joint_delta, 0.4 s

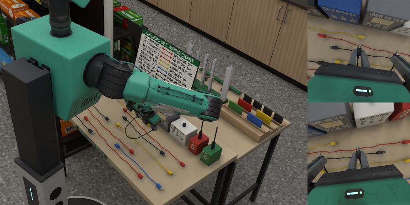R joints 63 41 -113 115 -150 70 -72, 452 -184 108, 34 -7 -94, -21 -98 0, 14. L joints 60 12 -106 97 -144 72 -92, 479 -58 108, 33 -7 -94, -20 -98 0, 14. Torso joints 860. Base. Camera -709 -977 1335, 65 46 -60, 61 -79 7

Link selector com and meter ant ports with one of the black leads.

R500496501501500505502486 L500505500505498498501486 B507472500
